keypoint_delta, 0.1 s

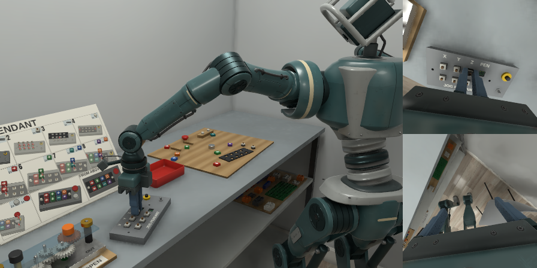R 662 344 1420, 0 100 0, 98 0 18, 110. L -181 508 834, -1 100 0, 24 0 97, 12. Base. Camera 549, 0 33 95, 100 0 0

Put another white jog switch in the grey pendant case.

R500500500 L500504500497501489503501512 B500500500
